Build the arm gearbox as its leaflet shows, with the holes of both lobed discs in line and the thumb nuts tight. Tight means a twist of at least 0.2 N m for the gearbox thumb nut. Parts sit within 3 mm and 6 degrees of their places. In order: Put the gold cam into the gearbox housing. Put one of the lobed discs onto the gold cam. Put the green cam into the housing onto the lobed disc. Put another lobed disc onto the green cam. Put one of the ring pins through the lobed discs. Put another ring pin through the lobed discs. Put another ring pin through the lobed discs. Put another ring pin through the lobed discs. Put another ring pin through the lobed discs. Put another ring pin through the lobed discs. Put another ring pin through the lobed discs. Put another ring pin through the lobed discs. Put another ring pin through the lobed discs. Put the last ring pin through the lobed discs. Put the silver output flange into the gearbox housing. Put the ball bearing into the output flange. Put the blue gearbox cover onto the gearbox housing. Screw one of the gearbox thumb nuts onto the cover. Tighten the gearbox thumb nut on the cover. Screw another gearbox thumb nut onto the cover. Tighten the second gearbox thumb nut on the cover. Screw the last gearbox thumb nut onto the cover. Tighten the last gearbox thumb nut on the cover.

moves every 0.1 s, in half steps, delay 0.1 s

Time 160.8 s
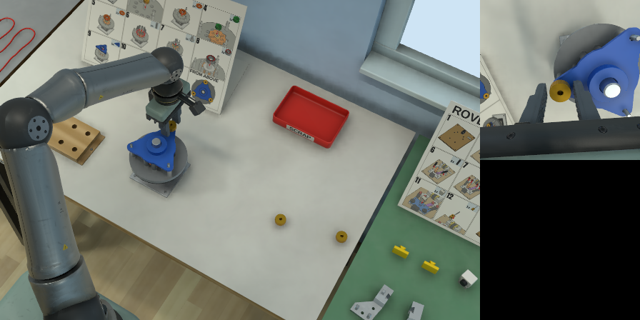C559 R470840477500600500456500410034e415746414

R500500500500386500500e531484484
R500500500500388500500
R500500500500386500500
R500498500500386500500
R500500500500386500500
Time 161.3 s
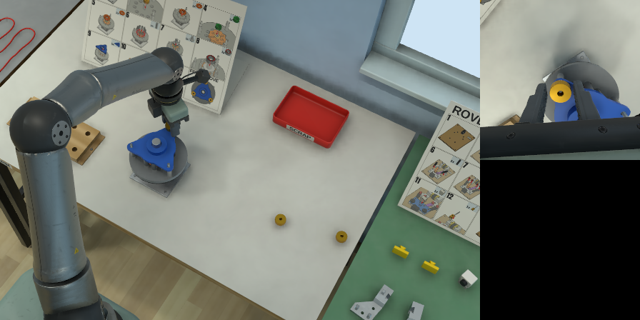C559 R470840477500600500559500420034e425742409

R500500500500386500500e523492490
R500500500500386500500
R498500499500386500500
R500500500500386500500
R500500500500386500500
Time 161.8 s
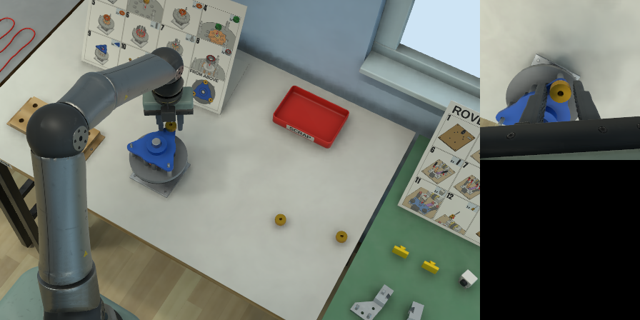C559 R470840477500600500599500516034e432739406

R500500500501386498500
R500500500501388498500e517496493
R500500500498388499500
R499500502500386500500
R500500500500386500500
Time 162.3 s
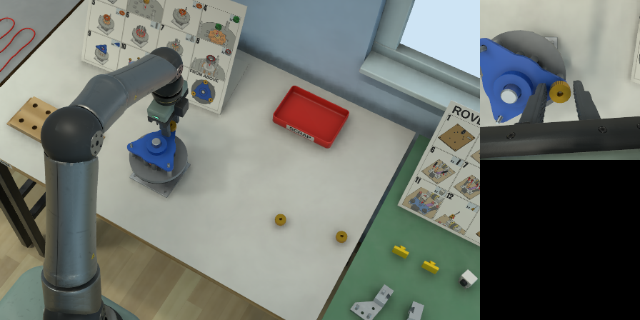C559 R470840477500600500532500595034e439738404

R501500498500386500500
R500500500500386500500
R500498500500386500500e517500493
R500498500500394500500
R500500500500434500500
